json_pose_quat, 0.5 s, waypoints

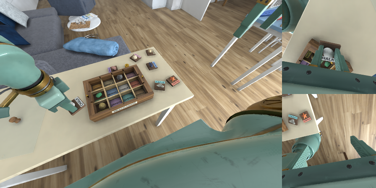R 335 -461 1085, 0 0 -100, 0 -100 0, 110. L 417 159 904, 0 1 -100, 91 41 0, 30. Base. Camera 185 -27 1228, 46 -20 -86, -40 -92 0
{"right": {"position": [0.335, -0.461, 1.085], "rotation": [0.002, 1.000, 0.001, 0.000], "gripper": 0.110}, "left": {"position": [0.417, 0.159, 0.904], "rotation": [0.003, -0.543, -0.840, -0.002], "gripper": 0.030}, "base": [0.000, 0.000, 0.000]}

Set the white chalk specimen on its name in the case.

{"right": {"rotation": [0.001, 1.000, 0.001, 0.001]}, "left": {"position": [0.449, 0.047, 0.911], "rotation": [0.000, -0.885, -0.466, 0.000], "gripper": 0.020}, "base": [0.000, 0.000, 0.001]}
